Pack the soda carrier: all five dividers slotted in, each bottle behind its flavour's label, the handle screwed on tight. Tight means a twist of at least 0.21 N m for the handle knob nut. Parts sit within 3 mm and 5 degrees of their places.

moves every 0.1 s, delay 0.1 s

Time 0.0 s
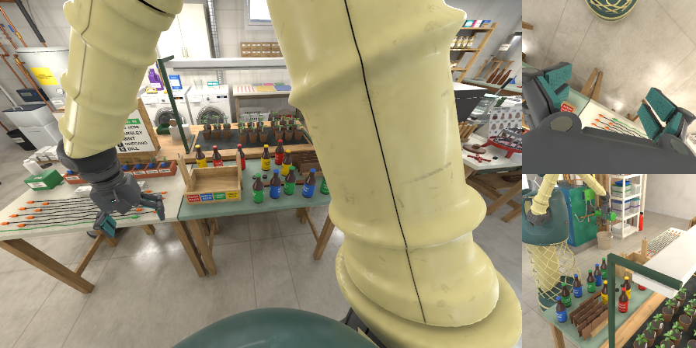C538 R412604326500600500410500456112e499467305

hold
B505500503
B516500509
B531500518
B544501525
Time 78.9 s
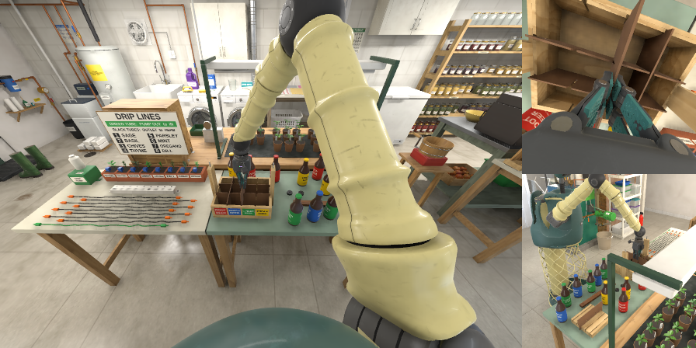C538 R476648415499600495400499503002e521497356

R500514496505500500500
R500517498
R500518500
R501517500
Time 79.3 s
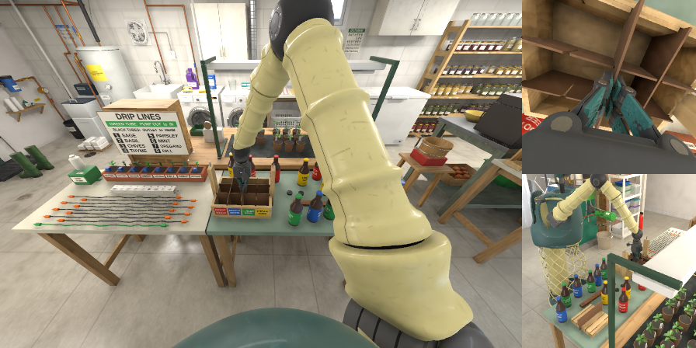C538 R476655414499600500400499503002e517499357

R500510499
hold
hold
hold
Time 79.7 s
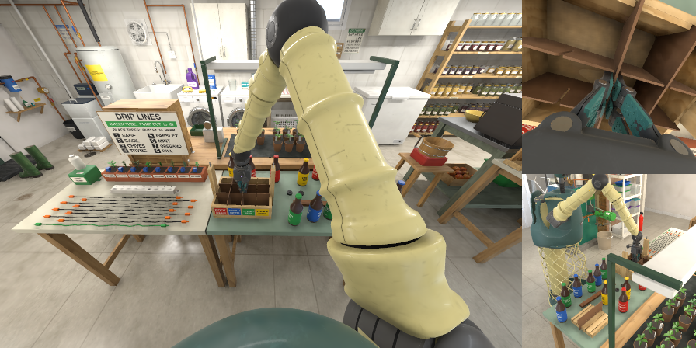C538 R476657414499600500400499503002e516501358

R500500500500500500514
R500500500500500500512
hold
hold
hold
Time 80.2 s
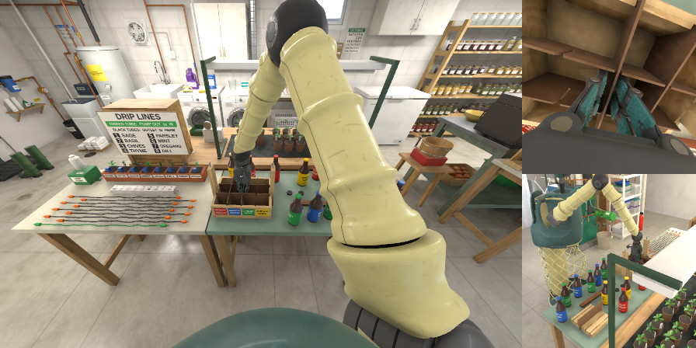C538 R477657414499600500400499503018e516501358

hold
R501487500500502500500e505492495
R502473501500504500500e508483489
R505460502500507500500e511476483
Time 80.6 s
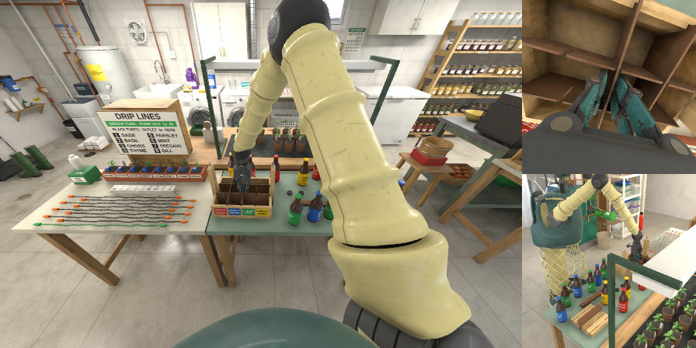C539 R477652414499600500400499506018e518497355

R510453505500510499500e513473480
R519453510500512499500
R527458515500513500500
R535466520500513500500
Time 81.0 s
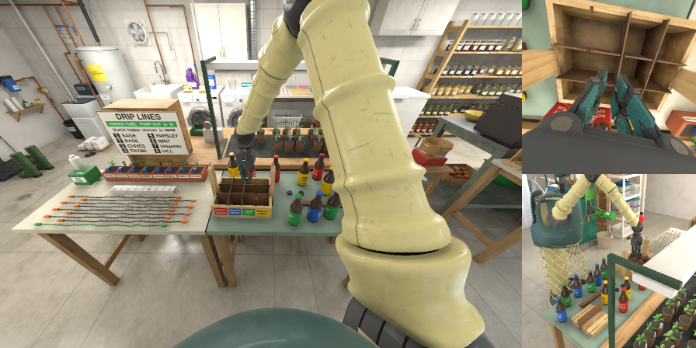C538 R486631420499600501403499525018e525486348

R541474523499512500500
R544483524499512500500
R545490524500512500500
R546494525500512499500
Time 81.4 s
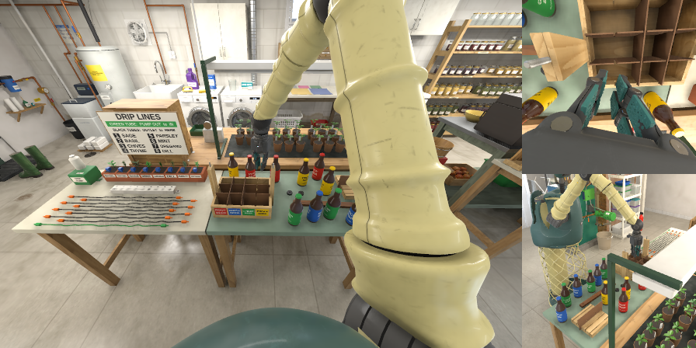C538 R503624429499600500409499540018e536484347

R547497525500513499500e521506508
R549500522500513499500
R551501518500512499504
R552500513500512500500
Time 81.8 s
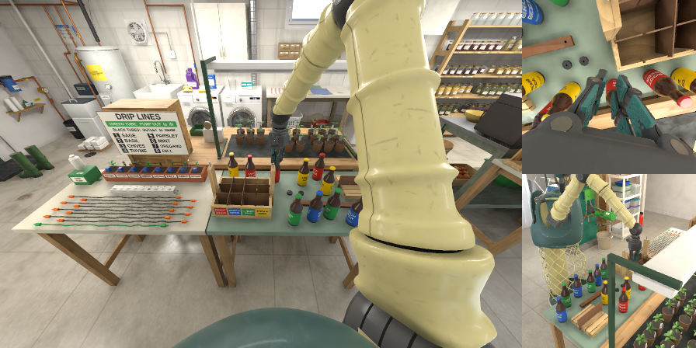C539 R524624439499600499418500557021e545487350

R553499510501513500500
R554498506501513499500
R552498503500512499500e524501499
R552498501500512499500
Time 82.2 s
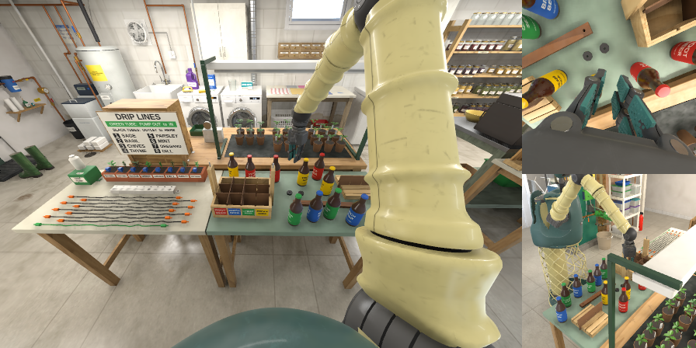C538 R551623442499600500432500573022e556487351

R554498500500512499500
R554498499500512500500
R554499498500513500500
R555500499500513499500
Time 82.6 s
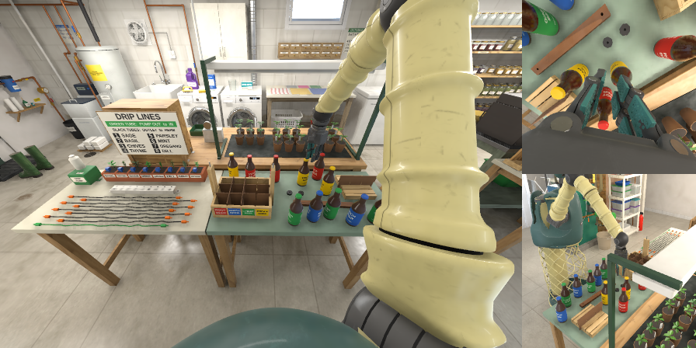C538 R574623442499600500447500585022e567488350

R554500499500512499500
R553501499500512499500e524506499
R553502499500512499500
R553505499500513500500
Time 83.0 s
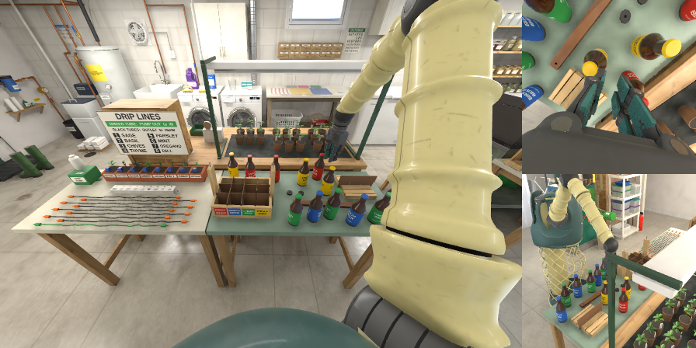C538 R595624442499600500461500592022e577491350

R553507499500513499500
R553509499500512499500
R552511499500512499500
R550517499500512499500
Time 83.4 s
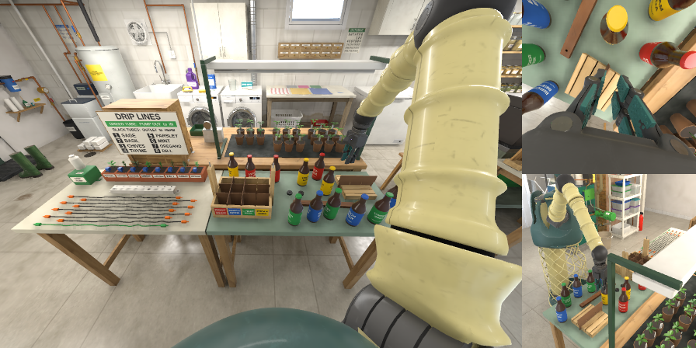C538 R618628442499600500479500598022e586497352

R547523499500512499500
R539531499501512500500e522526510
R529536500501512500500e518527512
R516532499500508499500e510522511
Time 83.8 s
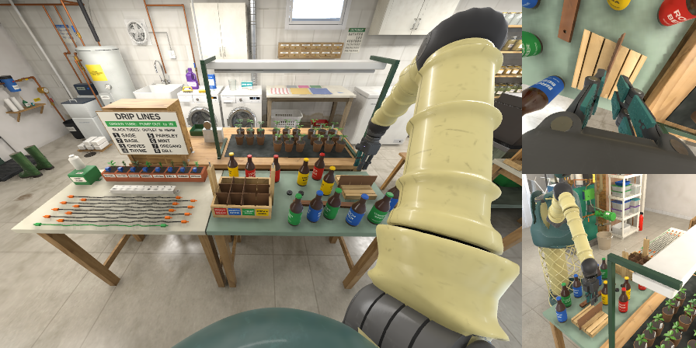C538 R635640442499600500497500600022e595508356

R504523499500504499500e504514508
R498512499501501499500e500507504
R496504497
hold
